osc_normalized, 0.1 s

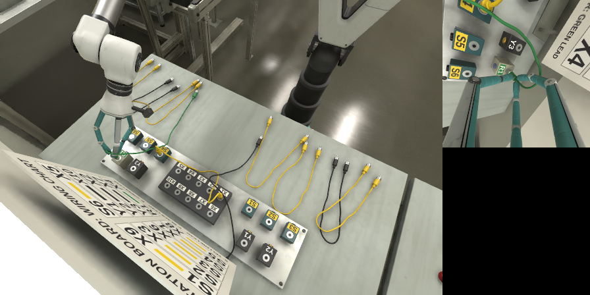R 665 -482 99, 57 -12 -81, 80 -16 58, 9, tips 0 -15 199, 8 4 201, -8 5 201. Base. Camera 772 -46 688, -40 -22 -89, -45 89 -2

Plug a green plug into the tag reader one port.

[0.000, 0.000, 0.000, 0.000, 0.000, 0.000, 1.00, 0.000, 0.000, 0.000, 0.000, 0.000, 0.000, 0.000, 0.000, 0.000, 0.000, 0.000, 0.000]
